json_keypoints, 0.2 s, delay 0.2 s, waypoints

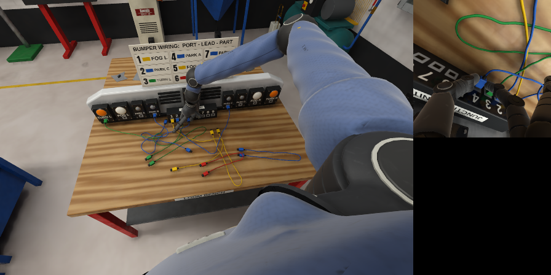R 847 -346 905, 26 1 -96, -18 98 -4, 65, tips 0 -17 180, 15 126 155, -15 16 180. Base. Head -30 53. Camera 120 -45 1752, 52 -30 -80, -51 -86 0
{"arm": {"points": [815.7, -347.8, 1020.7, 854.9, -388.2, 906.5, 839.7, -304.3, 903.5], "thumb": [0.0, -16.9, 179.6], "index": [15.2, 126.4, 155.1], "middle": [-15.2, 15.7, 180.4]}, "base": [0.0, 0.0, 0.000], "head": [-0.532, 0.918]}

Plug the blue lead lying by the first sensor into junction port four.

{"arm": {"points": [818.7, -347.7, 1019.9, 856.8, -382.4, 905.6, 844.3, -310.8, 902.9], "thumb": [0.0, -17.2, 172.7], "index": [15.2, 125.4, 156.2], "middle": [-15.2, 9.1, 175.7]}, "base": [0.1, 0.1, 0.000]}
